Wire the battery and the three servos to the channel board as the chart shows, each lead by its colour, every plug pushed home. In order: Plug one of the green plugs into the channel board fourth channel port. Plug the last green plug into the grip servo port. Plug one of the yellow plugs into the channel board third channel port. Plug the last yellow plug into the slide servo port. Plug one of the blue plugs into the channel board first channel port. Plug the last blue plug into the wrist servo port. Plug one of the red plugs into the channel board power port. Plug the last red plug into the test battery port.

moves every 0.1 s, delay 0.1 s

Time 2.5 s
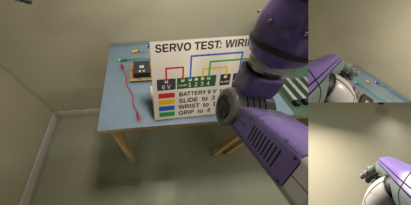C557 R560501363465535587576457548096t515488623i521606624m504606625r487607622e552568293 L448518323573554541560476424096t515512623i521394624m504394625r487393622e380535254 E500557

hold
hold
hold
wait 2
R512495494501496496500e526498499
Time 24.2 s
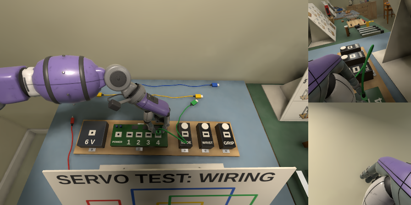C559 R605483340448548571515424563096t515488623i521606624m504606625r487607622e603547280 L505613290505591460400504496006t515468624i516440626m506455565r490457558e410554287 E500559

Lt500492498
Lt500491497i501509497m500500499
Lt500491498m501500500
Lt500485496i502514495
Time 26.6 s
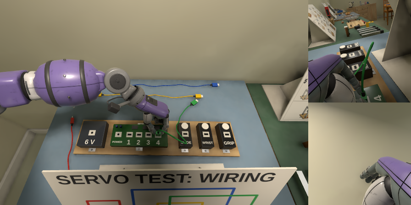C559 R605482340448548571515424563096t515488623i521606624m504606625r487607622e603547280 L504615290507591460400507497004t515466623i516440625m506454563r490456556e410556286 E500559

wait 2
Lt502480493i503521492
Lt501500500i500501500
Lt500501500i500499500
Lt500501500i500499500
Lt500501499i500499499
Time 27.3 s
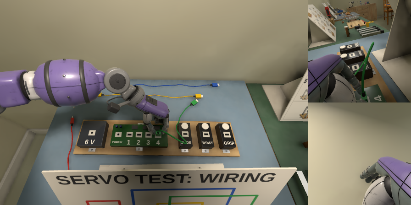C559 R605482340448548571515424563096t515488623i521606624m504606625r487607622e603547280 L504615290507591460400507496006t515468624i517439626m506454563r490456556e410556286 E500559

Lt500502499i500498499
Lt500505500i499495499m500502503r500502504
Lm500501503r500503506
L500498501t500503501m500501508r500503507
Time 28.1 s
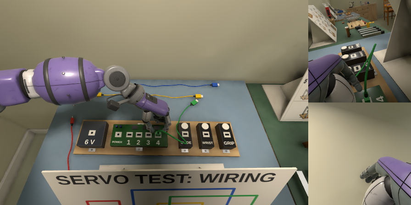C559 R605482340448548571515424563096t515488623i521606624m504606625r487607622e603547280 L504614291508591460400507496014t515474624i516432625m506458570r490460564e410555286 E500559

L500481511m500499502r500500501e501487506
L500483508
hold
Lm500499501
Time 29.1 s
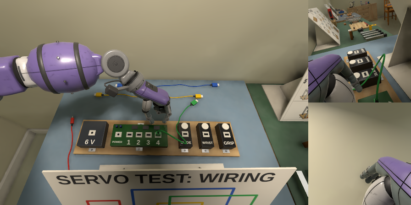C559 R605483340448548571515424563096t515488623i521606624m504602625r488605622e603547280 L504606296507591460400506496014t515474624i515433625m506457574r490460566e410551288 E500559

Rm502460454r502448450
Ri498500500m502483465r503474455
Rr501496474
hold
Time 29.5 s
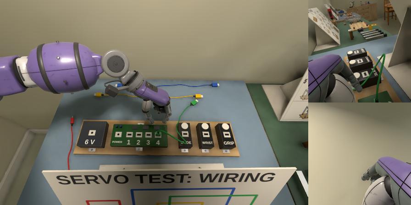C559 R605483340448548571515424563072t515488623i516604624m506545580r490540576e603547280 L504606296507591460400506496014t515474624i515433625m506457574r490460566e410551288 E500559

Rr500501495
R496500500499499498500t500505501i500495501
R490499499499496494500t500511502i500489502r500500499
R482498498498493490500t500512501i500488501
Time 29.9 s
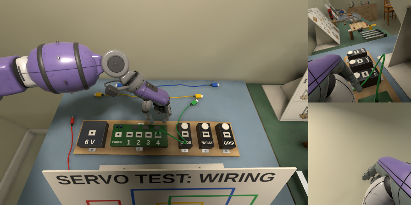C559 R604483340448549570514424564070t515489623i515604624m506543575r490540566e603547280 L504606296507591460400506496014t515474624i515433625m506457574r490460566e410551288 E500559

R475499497498492486500t500513500i500487500
R467501496499491485500t500510500i500489500
R459501494501490484500t500511500i500488500
R452503493502489484500t500512500i500488500
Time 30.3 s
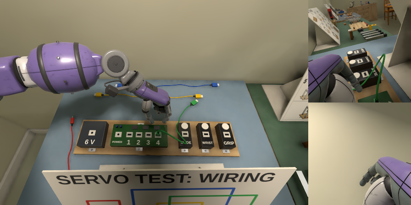C559 R594483339451560563493425566045t515505625i515587625m506543575r490540566e603543281 L504606296507591460400506496014t515474624i515433625m506457574r490460566e410551288 E500559

R447503493503490484500t500511500i500488500e488499512
R445504492505490486500t500509500i500490500
R444504492505491487500t500509500i500495500
R444505491506491488500t500501499i500496499
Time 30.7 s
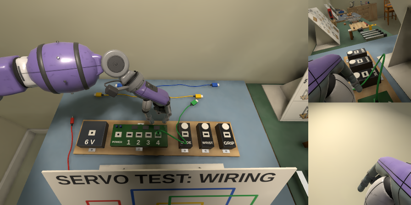C559 R573484335457567560467426559025t515518625i515572626m506543575r490540566e599542285 L504606295507591460400506496014t515474624i515433625m506457574r490460566e410551288 E500559

R444505491507491489500t501514497i502483496m500500498r500500498
R444505491507491491500t500502500i500499500m500501500r500500501e480503514
R444505492507492492500t500509499i500494499m500500499r500500499e478502515
R443505492508493492500t499496501i498508502m500500501r500500501e477501514
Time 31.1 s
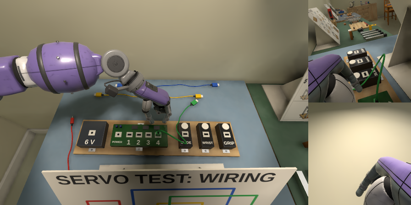C559 R550486332461569561448428547009t516528623i517561624m506543573r490540565e593543290 L504606295507591460400506496014t515474624i515433625m506457574r490460566e410550288 E500559

R444505491509493492500e477501513
R445505490509492493500e476501512
R444506491509492494500e474502512
R444505491509493495500i500501500e473501511
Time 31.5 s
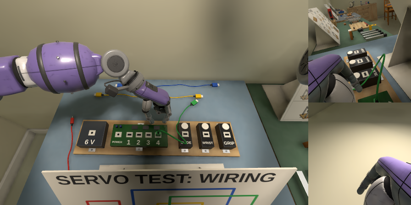C559 R526489328462566565436430533016t515525624i515568626m506543574r490540566e583543296 L504606295507591460400506496014t515474624i515433625m506457574r490460566e410551288 E500559

R445506491509493495500e472502510
R445506491510493496500e471503509
R445506491511493497500e470504508
R445506491511493497500e471503507
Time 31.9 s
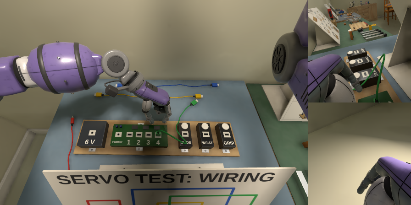C559 R502491325460559570428432516017t515524624i515569626m506543574r490540566e571544300 L504606296507591460400506496014t515474624i515433625m506457574r490460566e411551288 E500559

R446505491511493498500e480498505
R445505491511492499500e488493504
R445505491512492499500e493487504
R445506491512492500500e494483504
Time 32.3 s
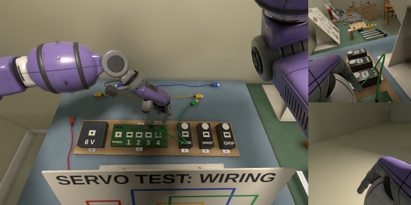C559 R479492321455549574425434498017t515524624i515569626m506543574r490540566e562542303 L504606295507591460400506496014t515474624i515433625m506457574r490460566e410550288 E500559

R445506492512492501500e493482504
R446506493512492502500e485489504
R446506492513491503500e473501502
R446506492514490504500
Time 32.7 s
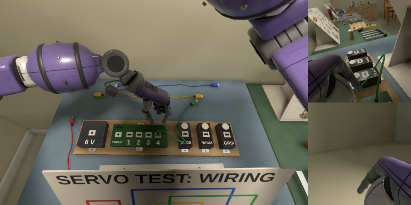C559 R455494318446535577426436478017t515524624i515569626m506543574r490540566e557536305 L504606296507591460400506496014t515474624i515433625m506457574r490460566e410551288 E500559

R447505493514490506500
R448504493514490508500e466515496
R451503494514490509500e472508496
R460502496513490510500e477507496
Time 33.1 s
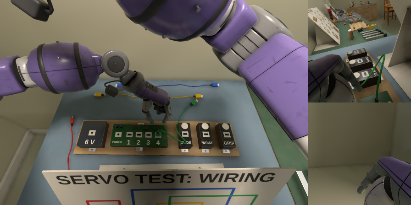C559 R432496314434516573436437456017t515524624i515569626m506543574r490540566e542541304 L504606295507591460400506496014t515474624i515433625m506457574r490460566e410551288 E500559

R469502497511491510500e479512494
R476501498509492509500e480514493 L500500500
R481497498506494506500e482508494
R488497499503497504500e487504496
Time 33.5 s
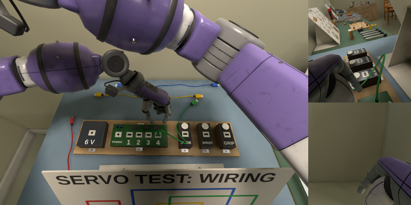C559 R417495312424494565451439438017t515524624i515569626m506543574r490540566e533544301 L504606295507591460400506496014t515474624i515433625m506457574r490460566e410550288 E500559

R495498499e494501498
R499500500e498501499
hold
hold
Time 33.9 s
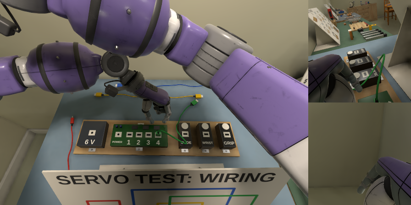C559 R414495311423490563455439435017t515524624i515569626m506543574r490540566e529545300 L504606296507591460400506496014t515474624i515433625m506457574r490460566e410550288 E500559

hold
L493488504
L484477508
L469475511
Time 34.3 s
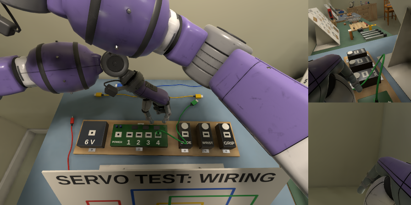C559 R414495311423490563455439435017t515524624i515569626m506543574r490540566e529546300 L503605296507591459400506497014t515474624i515433625m506457574r490460566e410550288 E500559

L457482510
L449489508e470488477
R501501499501499500500 L445495507e471488474
R505505493502495500500 L446499506e475491474
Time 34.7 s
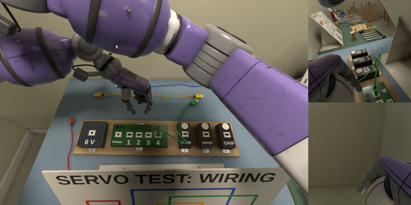C559 R414495311423490563455439435017t515524624i515569626m506543574r490540566e529546300 L487596300507591460400506496014t515474624i515433625m506457574r490460566e399544281 E500559

R510511487504490499500 L445502505e477493474
R513517482506486499500 L444505505e480494475
R515518480507484499500 L444505505
R516519478507483499500 L445504504
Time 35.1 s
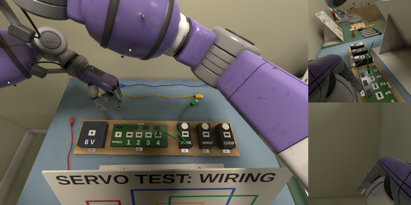C559 R417499306416487552463443426017t515524624i515569626m506543574r490540566e535547301 L464597302507591460400506496014t515474624i515433625m506457574r490460566e389541270 E500559

R516521478507483499500 L446505503
R516521477507482499500 L449504503
R516520477507482499500 L456502502
R516520477507481499500 L465498502
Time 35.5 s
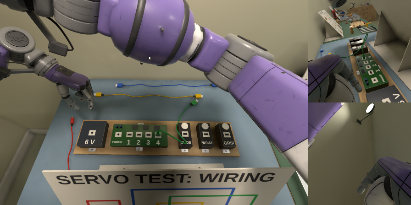C559 R424507296406484529482452414017t515524624i515569626m506543574r490540566e543550301 L441599304508591460400507496014t515474624i515433625m506457574r490460566e384540261 E500559

R516520477508481499500 L474495501
R515520477508482499500 L487496501
R515520477508482499500
R515520478507482499500
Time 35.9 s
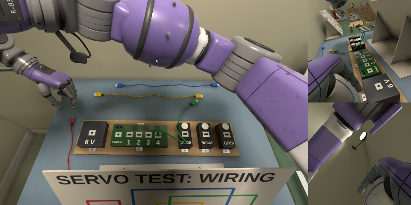C559 R430515285401484502505461408017t515524624i515569626m506543574r490540566e546551301 L430598304507591460400506496014t515474624i515433625m506457574r490460566e382538258 E500559

R515520478508482498500
R516521479508482498500
R517522479508482497500
R518523482509483496500
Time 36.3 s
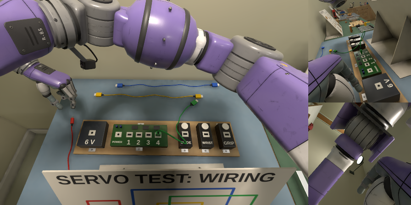C559 R437524275404487475528471408017t515524624i515569626m506543574r490540566e546551301 L430598304507591460400506496014t515474624i515433625m506457574r490460566e382538259 E500559

R519523486510484495500
R521524491510485494500
R523526494511486492500
R524527499512487491500
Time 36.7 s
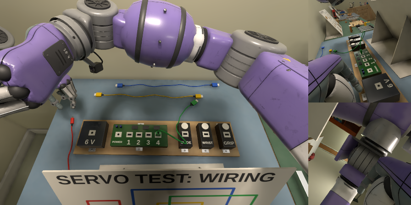C559 R446535268412498452547481414017t515524624i515569626m506543574r490540566e546548302 L430598304507591460400506496014t515474624i515433625m506457574r490460566e382538259 E500559

R525527503513489490500
R526527507513491488500
R528527511513493487500
R527527515514495488500
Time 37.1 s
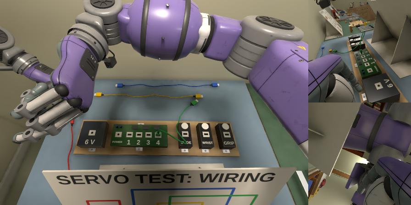C559 R457547268422520440558488420017t515524624i515569626m506543574r490540566e550542304 L430598304507591460400506496014t515474624i515433625m506457574r490460566e382538259 E500559

R528527519515497487500
R528527522515498487500
R527526523514499487500
R526526525514500486500
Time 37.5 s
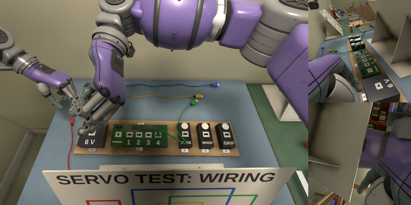C559 R469559276431545443561493421017t515524624i515569626m506543574r490540566e555535305 L430598304507591460400506496014t515474624i515433625m506457574r490460566e382538259 E500559

R526525526514501486500
R526524526514501487500
R527525527515501487500
R526525526515501487500
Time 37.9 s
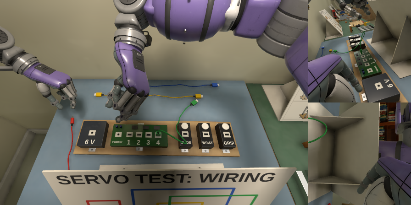C559 R481571287441567455559498419017t515524624i515569626m506543574r490540566e560529305 L430598304507591460400506496014t515474624i515433625m506457574r490460566e382539259 E500559

R526526526515501486500e504486500
R525525526515501486500e502487500 Le499496500
R525524525514502487500e503489499
R525524524514502487500e501492499 L500499500
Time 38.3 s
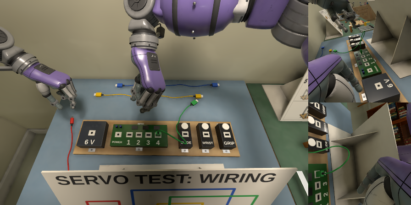C559 R492582298455585472558504419017t515524624i515569626m506543574r490540566e562524304 L430597304507591460400506496014t515474624i515433625m506457574r490460566e382538259 E500559

R525524523514501486500
R525523522514501485500
R524521522514501486500
R523519520513501486500
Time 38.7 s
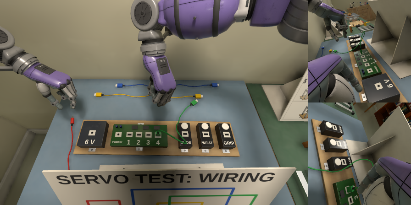C559 R503593309473596491558509419017t515524624i515569626m506543574r490540566e562522304 L430598304507591460400506496014t515474624i515433625m506457574r490460566e382537259 E500559

R523518518513501485500
R522516515513501485500e494501501
R522515514512501484500
R521513512511501484500
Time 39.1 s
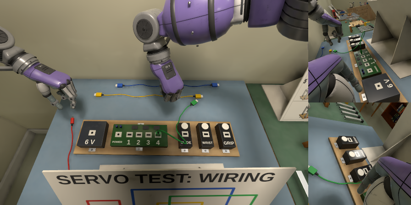C559 R514601318493599510558512420017t515524624i515569626m506543574r490540566e560521305 L430598304507591460400506496014t515474624i515433625m506457574r490460566e382537259 E500559

R520510510511501484500
R519508508511501484500
R519506506510501483500
R519504504509501483500
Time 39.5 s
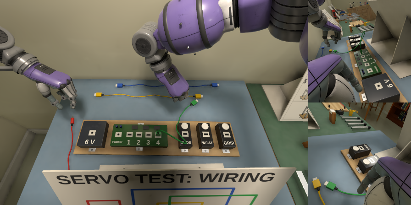C559 R523605323516596525560511421017t515524624i515569626m506543574r490540566e555522305 L430598304507591460400506496014t515474624i515433625m506457574r490460566e382537259 E500559

R517502502509501483500e492510501
R516502500509502483500e492513501
R517503500508502483500
R517505501508502483500
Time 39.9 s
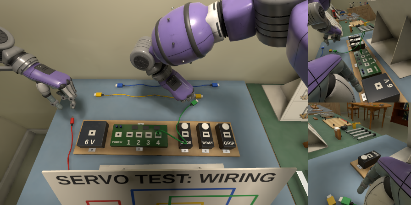C559 R531606324536586535561507421017t515524624i515569626m506543574r490540566e551525306 L430597304507591460400506496014t515474624i515433625m506457574r490460566e382537259 E500559

R516509500508502483500
R514515500507501485500
R510520500505501489500
R506524500503500494500e493526497
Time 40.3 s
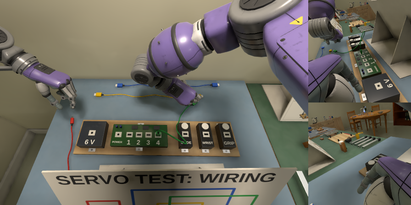C559 R539609325558569544559501420017t515524624i515569626m506543574r490540566e545530305 L430597304507591460400506496014t515474624i515433625m506457574r490460566e382537259 E500559

R502523500e500526496
R501515499500500500500e502517497
Re501506499
hold
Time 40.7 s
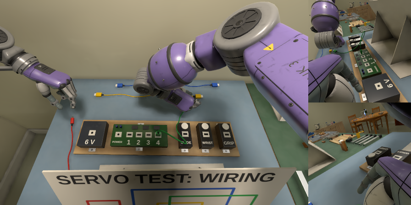C559 R541617325562564545559500419017t515524624i515569626m506543574r490540566e543540304 L430597304507591460400506496014t515474624i515433625m506457574r490460566e382537259 E500559

hold
R499506500500500501500t500502500i500499500
R499513499t501504499i501495499m500500499r500500499
R500516499500501501500t500501500i500499500m499500500r500501500
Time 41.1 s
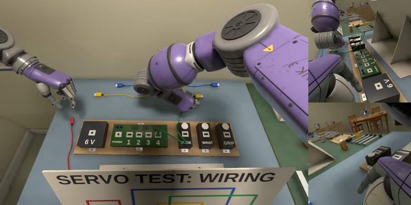C559 R541618325562564545559500419017t515525624i515569626m506543574r490540566e543541304 L430597304507591460400506496014t515474624i515433625m506457574r490460566e382537259 E500559

R500514500r500500501
R500513500r500500501
R500512500e500512497
R500509500m501500500e502512497
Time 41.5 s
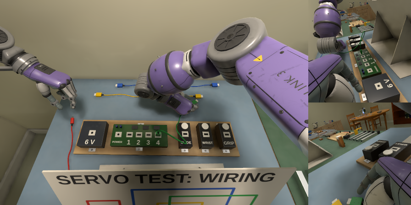C559 R541625325562565545558500419015t515526624i515568626m506543574r490540567e542546303 L430597304507591460400506496014t515474624i515433625m506457574r490460566e382537259 E500559

R500506500e503509498
Re502505499
hold
hold
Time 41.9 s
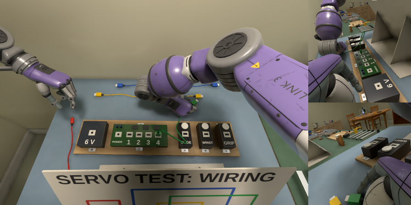C559 R541626325562564545558500419015t516526624i516568625m507543574r490540567e543549302 L430597304507591460400506496014t515474624i515433625m506457574r490460566e382537259 E500559

Rt499502500i499497500
Rt499504500i499495500
hold
Rt499504500i500494499
Rt499504500i500493499
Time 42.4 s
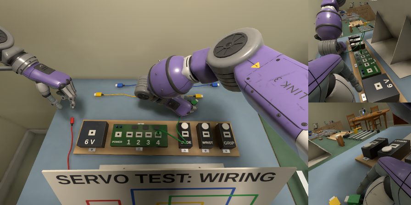C559 R541626325562564545558500419011t516529624i516566626m507543574r490540567e543549302 L430597304507591460400506496014t515474624i515433625m506457574r490460566e382537259 E500559

hold
Rt498504500i499494500
Rt498504500i499494500
Rt498502499i499497499
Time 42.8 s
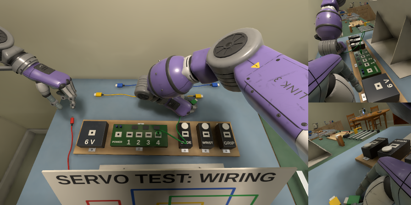C559 R541626325562564545558500419006t516531625i516562626m507543574r490540567e543549302 L430597304507591460400506496014t515474624i515433625m506457574r490460566e382537259 E500559

Rt500507498i501492497m500500499r500500498
Rt500513496i502486495m500500497r500500497
Rt500515495i502483494r500500497
Ri502484495m500500497r500500497
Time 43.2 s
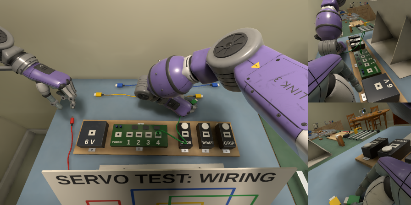C559 R541626325562564545558500419004t517533624i516561626m507543572r490540564e543549302 L430597304507591460400506496014t515474624i515433625m506457574r490460566e382537259 E500559

R500500501m500500497r500500497
R500497501m500500497r500500497
R500493501
R500489500t500510497i501489496m500500497r500501497
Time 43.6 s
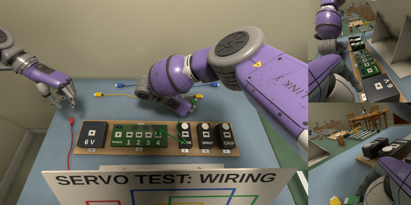C559 R541625325562565545558500419004t516533624i516560626m507544569r490540561e543548302 L430597304507591460400506496014t515474624i515433625m506457574r490460566e382537259 E500559

R500487499t500506499i500493498m500500497
R500486500m500500497r500501498
R500487500t500507498i501493498m500501498r500501499
R500489500
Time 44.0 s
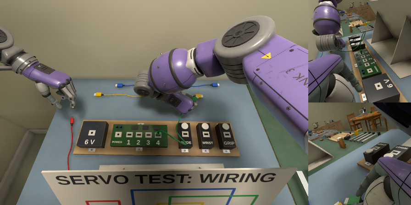C559 R541620325561565545559501419005t515532625i515561626m507544565r490542558e545544303 L430597304507591460400506496014t515474624i515433625m506457574r490460566e382537259 E500559

hold
R500498500
hold
hold
R501494499497497503500
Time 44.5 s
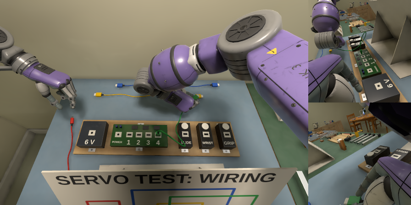C559 R541618325561565545558501419006t515532624i515561626m507545565r490542558e546542304 L430597304507591460400506496014t515474624i515433625m506457574r490460566e382537259 E500559

R503489497495495507500
R505487496492493510500t500508498
R507488494490491511500 L500500500
R508487492489490512500
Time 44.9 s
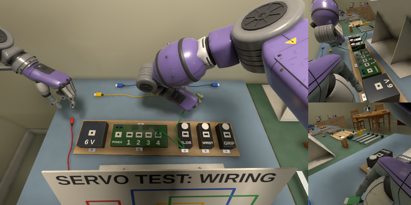C559 R542615323553573544564500423006t515532624i515561626m507545565r490542558e552537305 L430597304507591460400506496014t515474624i515433625m506457574r490460566e382537259 E500559

R509487490488490512500t501508498
R510488489488491511500t501510497i502491497
R510488488487491511500t501511497i502490497m500500499r500501499
R511488487487490510500t501513496i502488496
